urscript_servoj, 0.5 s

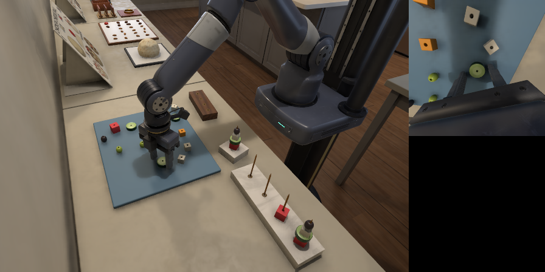R joints -5 59 73 0 49 -24, 583 43 30, -1 0 -100, -48 88 0, 52. Torso joints 530. Base. Camera 714 554 590, -35 -66 -66, -90 43 5
servoj([-0.0814, 1.0218, 1.2784, 0.0023, 0.8467, -0.4178])
rq_move(134)
set_torso([0.530])
set_base([0.000, 0.000, 0.0000])

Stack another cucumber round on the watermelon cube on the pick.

servoj([-0.0824, 1.0257, 1.2857, 0.0018, 0.8343, -0.4161])
